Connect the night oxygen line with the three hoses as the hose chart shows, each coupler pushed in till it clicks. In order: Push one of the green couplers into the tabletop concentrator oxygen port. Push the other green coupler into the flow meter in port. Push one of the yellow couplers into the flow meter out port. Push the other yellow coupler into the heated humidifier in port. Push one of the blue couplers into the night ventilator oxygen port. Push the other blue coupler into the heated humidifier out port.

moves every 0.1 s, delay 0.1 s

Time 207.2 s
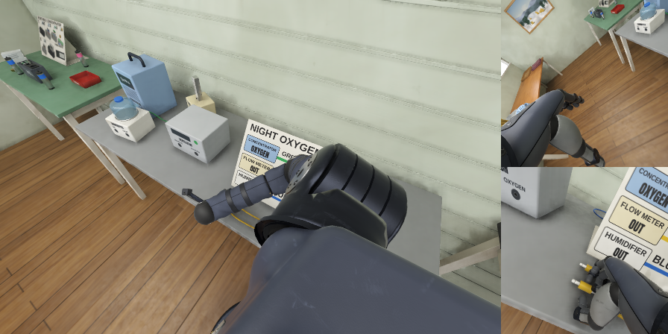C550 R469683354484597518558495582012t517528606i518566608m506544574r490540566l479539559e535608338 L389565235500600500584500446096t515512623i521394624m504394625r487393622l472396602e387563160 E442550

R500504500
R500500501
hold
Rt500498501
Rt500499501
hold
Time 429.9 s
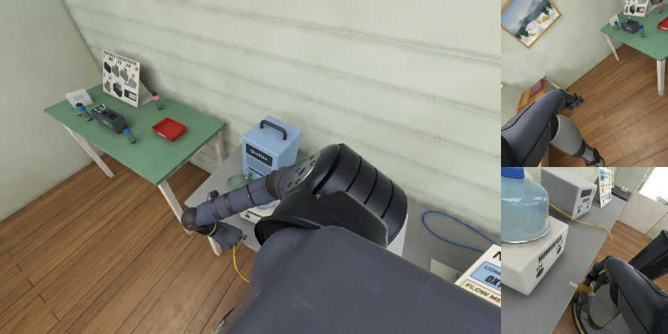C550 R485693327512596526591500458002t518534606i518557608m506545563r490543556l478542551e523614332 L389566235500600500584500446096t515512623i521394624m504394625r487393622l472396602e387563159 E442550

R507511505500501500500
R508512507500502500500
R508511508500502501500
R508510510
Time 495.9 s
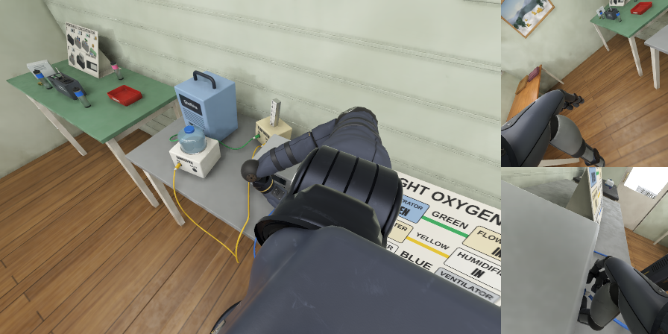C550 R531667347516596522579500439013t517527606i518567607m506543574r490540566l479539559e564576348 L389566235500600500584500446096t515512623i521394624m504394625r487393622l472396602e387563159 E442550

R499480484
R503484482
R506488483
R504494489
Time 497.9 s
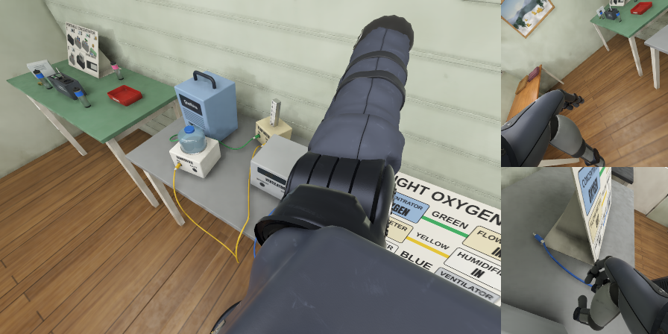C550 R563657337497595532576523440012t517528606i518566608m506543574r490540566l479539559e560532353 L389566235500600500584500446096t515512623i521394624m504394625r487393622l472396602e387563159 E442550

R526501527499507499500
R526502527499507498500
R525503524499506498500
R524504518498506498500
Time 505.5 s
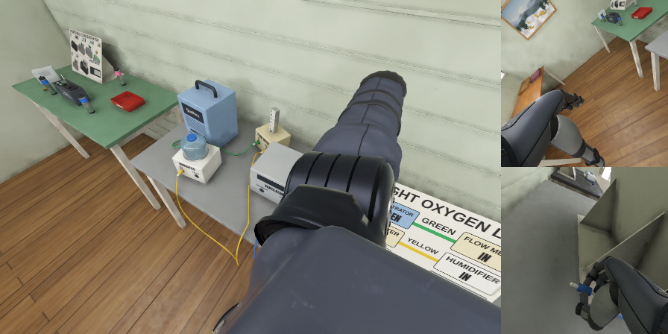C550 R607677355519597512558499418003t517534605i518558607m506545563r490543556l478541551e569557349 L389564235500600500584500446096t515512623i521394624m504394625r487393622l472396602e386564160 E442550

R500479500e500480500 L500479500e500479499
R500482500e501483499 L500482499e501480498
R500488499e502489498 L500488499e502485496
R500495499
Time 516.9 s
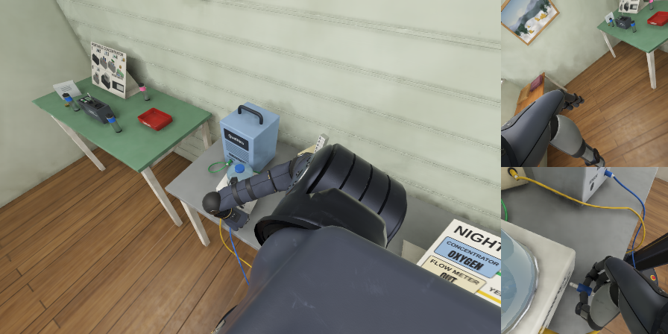C550 R485692347483587546584537460002t518534606i519558608m506545563r490543556l478541551e539606338 L389566235500600500584500446096t515512623i521394624m504394625r487393622l472396602e387563159 E442550

hold
R501500501
R501500502
R501500502
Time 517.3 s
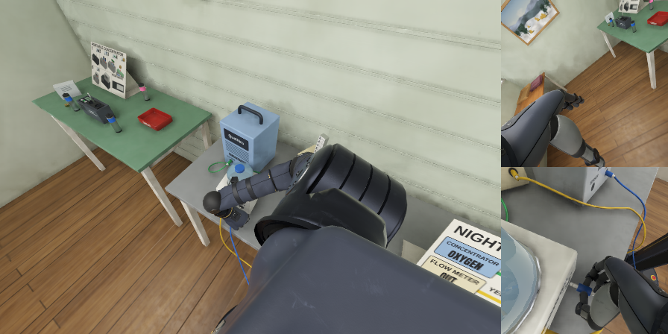C550 R486692348483587546584537460002t518534606i519558608m506545563r490543556l478541551e539606338 L389566235500600500584500446096t515512623i521394624m504394625r487393622l472396602e387563159 E442550

hold
R500500501
R501500502
hold
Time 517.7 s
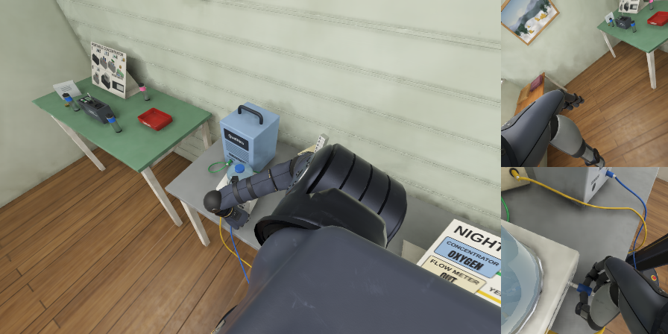C550 R486692349483587546584537460002t518534606i519558608m506545563r490543556l478541551e539606339 L389566235500600500584500446096t515512623i521394624m504394625r487393622l472396602e387563159 E442550

R501500501
R501500502
hold
R501500502
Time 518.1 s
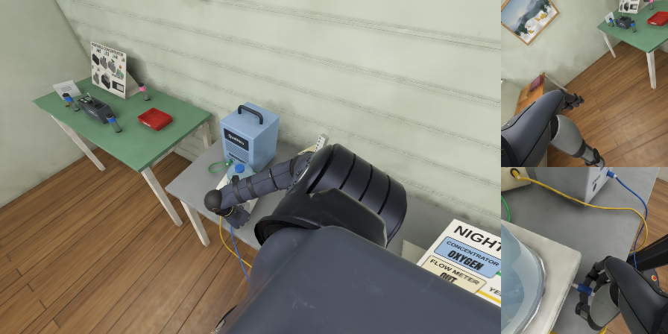C550 R486693349483587546584537460002t518534606i519558608m506545563r490543556l478541551e539606339 L389566235500600500584500446096t515512623i521394624m504394625r487393622l472396602e387563159 E442550

R501500502
R502500502
hold
R500500500
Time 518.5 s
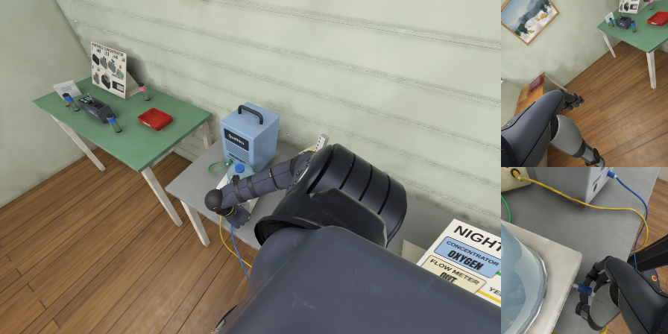C550 R487692350483587546584537460002t518534606i519558608m506545563r490543556l478541551e540605339 L389566235500600500584500446096t515512623i521394624m504394625r487393622l472396602e387563160 E442550

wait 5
R500500501
hold
R500500502
R501500502
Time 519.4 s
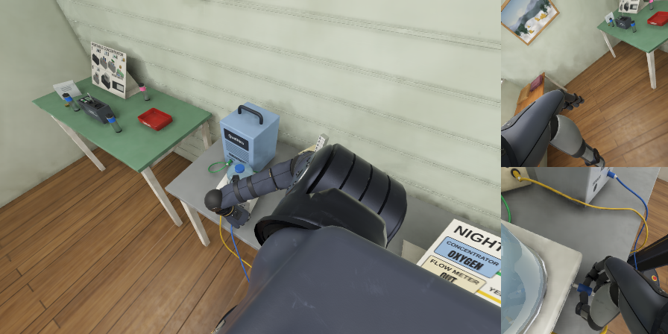C550 R487692350483587546584537460002t518534606i519558608m506545563r490543556l478541551e539606339 L389566235500600500584500446096t515512623i521394624m504394625r487393622l472396602e387563160 E442550

R501500503
hold
R501500504
hold
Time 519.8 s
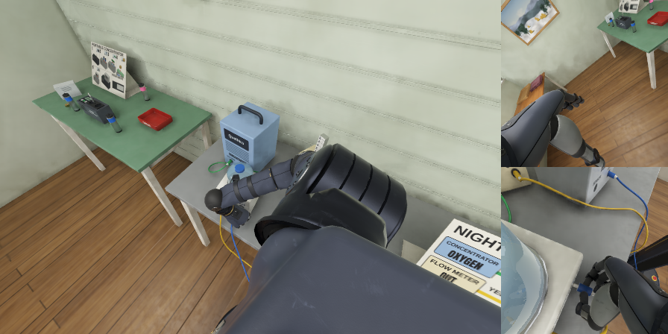C550 R487693350483587546584537460002t518534605i519558608m506545563r490543556l478541551e540605339 L389566235500600500584500446096t515512623i521394624m504394625r487393622l472396602e387563160 E442550

hold
Rt502512494i502488493
Rt503519489i504481488r500500501
Rt504521487i505479486
R501500504500501500500t504523486i505478485
R502500504r500500499
R502499504500501500500
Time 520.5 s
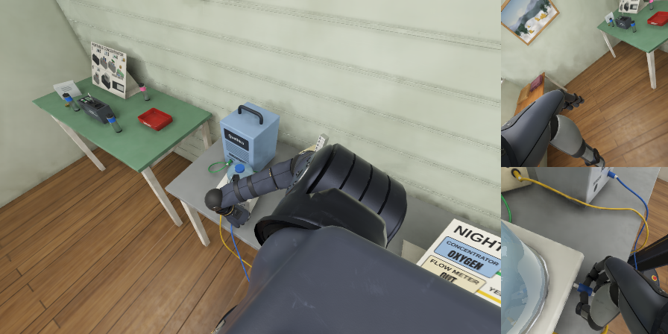C550 R487692351484587546583537459002t517535605i518557607m506545563r490543557l478541551e540605339 L389566235500600500584500446096t515512623i521394624m504394625r487393622l472396602e387563160 E442550

R502500504
R502500504499501500500
hold
R502500504500501500500
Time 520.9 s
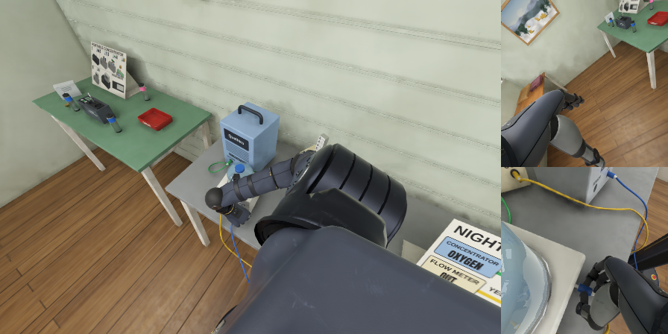C550 R487692351484587546583537458001t517535606i518558608m506545563r490543556l478541551e540605339 L389566235500600500584500446096t515512623i521394624m504394625r487393622l472396602e387563160 E442550

R502500505
R503500506500502500500
hold
R503501506500501500500
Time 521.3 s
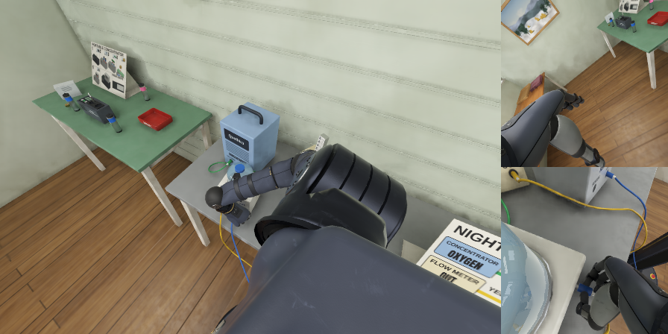C550 R487692352485587546582537457001t517535606i518558608m506545563r490543556l478541551e540605340 L389566235500600500584500446096t515512623i521394624m504394625r487393622l472396602e387563160 E442550

R503501507500501500500
R503500507500501500500
R504500508500501500500
R504501508
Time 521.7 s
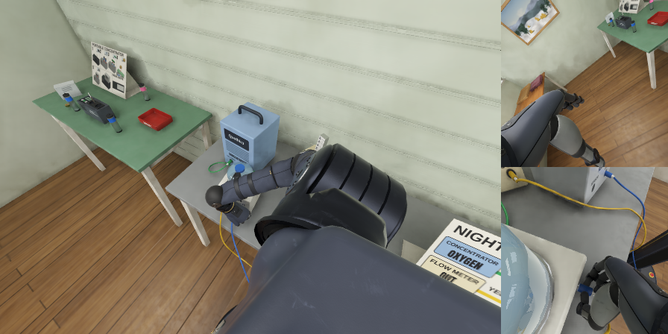C550 R487692352485588546582537455001t517535606i518558608m506545563r490543556l478541551e540605340 L389566235500600500584500446096t515512623i521394624m504394625r487393622l472396602e387563160 E442550

R504501508500502500500
R504501508
R504501509500501500500
R505501509500501500500
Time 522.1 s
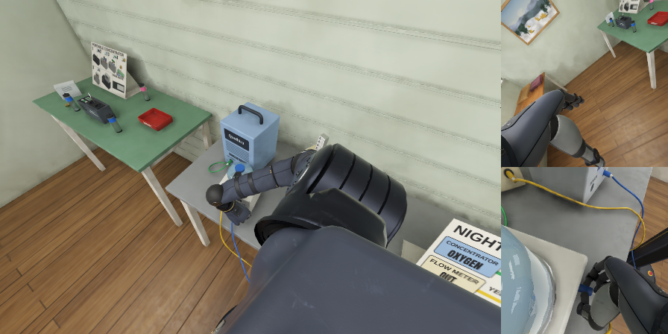C550 R488692353486588546581537454001t516535606i518558608m506545563r490543556l478541551e540605340 L389566235500600500584500446096t515512623i521394624m504394625r487393622l472396602e387563160 E442550

R505501509500501500500
hold
hold
hold
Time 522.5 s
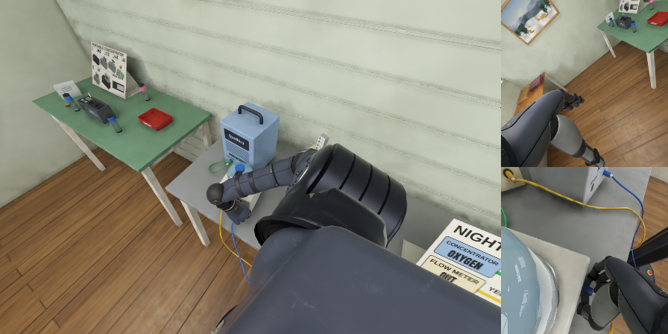C550 R488692353486588545580537453001t516535606i518558608m506545563r490543556l478541551e541604340 L389566235500600500584500446096t515512623i521394624m504394625r487393622l472396602e387563160 E442550

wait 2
R503501505
R502501504
hold
R502501503
R501501502
R501501501
R500501500
hold
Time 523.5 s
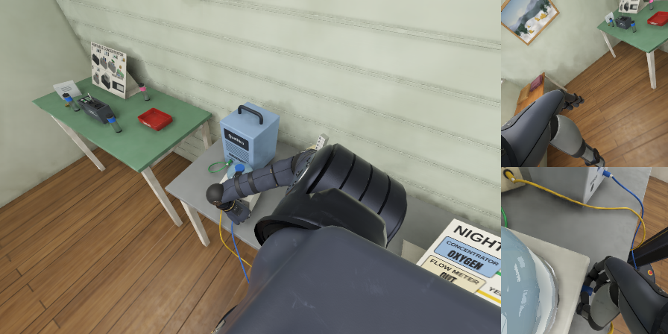C550 R488692353486588546580537453001t516535606i518558608m506545563r490543556l478541551e540604340 L389566235500600500584500446096t515512623i521394624m504394625r487393622l472396602e387563160 E442550

R500501499
R499501498
hold
R499501497
R498501497
R498501496
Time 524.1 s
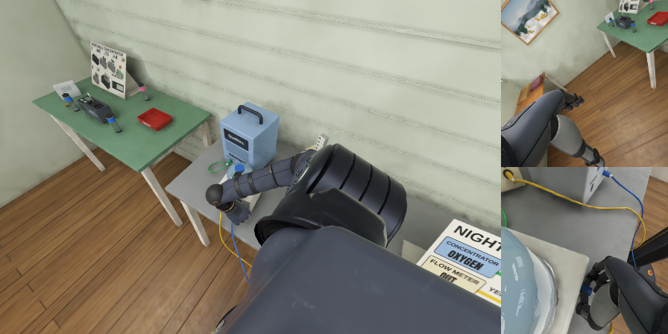C550 R487692352486588546580537453001t517535606i519557608m506545563r490543556l478541551e540605339 L389566235500600500584500446096t515512623i521394624m504394625r487393622l472396602e387563159 E442550

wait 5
R498501497t502512493i502488493
R499501498t499500500i500499500
Rt500498500i500501500
Rt500497500i499502500
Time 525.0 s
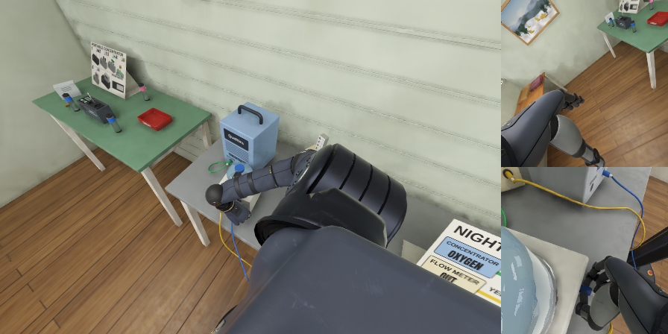C550 R487692352486588546580537453003t518534606i519558608m506545563r490543556l478541551e540605340 L389566235500600500584500446096t515512623i521394624m504394625r487393622l472396602e387563159 E442550

R499501499t500496501i499503500
Rt499493500i499508499m500499503r500499502l500499501
Ri499508499m500499506r500497503l501498505
Rt500498500i500504500r500499505
